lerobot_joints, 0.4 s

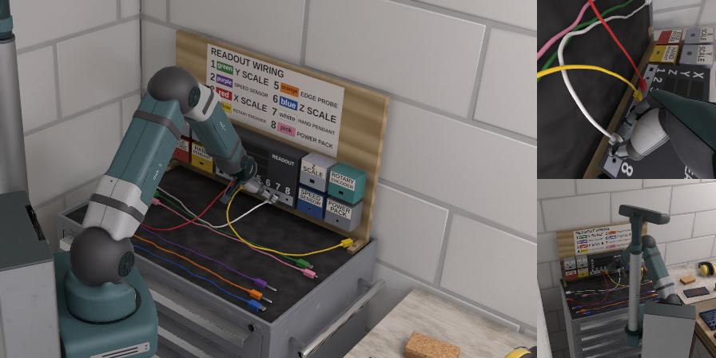R joints -38 39 102 -11 -70, 591 382 72, 73 -15 -67, 3 98 -19, 10, tips 15 14 126, 20 38 112, 5 40 64. Torso joints 732. Base. Camera -255 -1235 1118, 41 78 -48, 90 -43 6
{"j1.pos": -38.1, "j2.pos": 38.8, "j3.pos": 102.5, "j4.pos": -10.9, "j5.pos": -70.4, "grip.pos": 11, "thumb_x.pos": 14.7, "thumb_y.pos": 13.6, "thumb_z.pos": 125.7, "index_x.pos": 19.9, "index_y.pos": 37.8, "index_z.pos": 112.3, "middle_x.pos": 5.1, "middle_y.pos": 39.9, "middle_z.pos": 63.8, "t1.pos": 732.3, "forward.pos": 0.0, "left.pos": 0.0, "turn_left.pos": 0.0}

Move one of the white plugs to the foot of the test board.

{"j1.pos": -38.6, "j2.pos": 38.8, "j3.pos": 103.0, "j4.pos": -11.3, "j5.pos": -73.8, "grip.pos": 0, "thumb_x.pos": 14.4, "thumb_y.pos": 20.8, "thumb_z.pos": 125.2, "index_x.pos": 19.9, "index_y.pos": 34.5, "index_z.pos": 109.9, "middle_x.pos": 5.0, "middle_y.pos": 39.5, "middle_z.pos": 64.4, "t1.pos": 732.3, "forward.pos": 0.0, "left.pos": 0.0, "turn_left.pos": 0.0}
